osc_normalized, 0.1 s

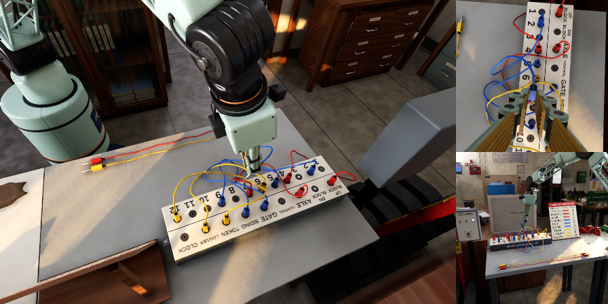R 566 -706 212, 24 3 -97, -5 -100 -4, 13. Base. Camera 361 -997 700, 27 56 -79, 93 -38 5

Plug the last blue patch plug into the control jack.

[0.069, -0.072, -0.004, -0.029, -0.100, 0.021, 1.00, 0.000, 0.000, 0.000]
